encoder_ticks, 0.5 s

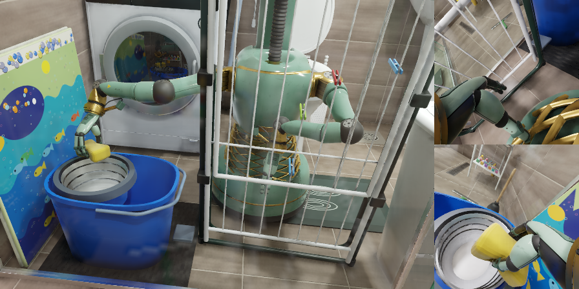R joints 92 34 -85 75 -54 88 103, 317 -551 338, 11 18 -98, 86 -51 0, 31, tips 12 15 105, 18 59 106, 4 59 105. L joints 77 14 68 134 46 86 -56, 222 0 229, -35 -6 -93, -94 8 35, 81, tips 13 10 103, 18 -89 104, 3 -89 105. Torso joints 89. Camera 1219 -108 895, -88 -5 -48, -9 99 5
3099,2430,1079,2904,1435,3047,3223,31,12,15,105,18,59,106,4,59,105,2928,2202,2819,3569,2569,3025,1417,81,13,10,103,18,-89,104,3,-89,105,89

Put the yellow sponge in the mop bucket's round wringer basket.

3084,2415,1080,2806,1416,2999,3294,16,12,18,105,18,57,105,4,57,105,2930,2203,2821,3571,2571,3027,1417,81,13,10,103,18,-89,104,3,-89,105,89
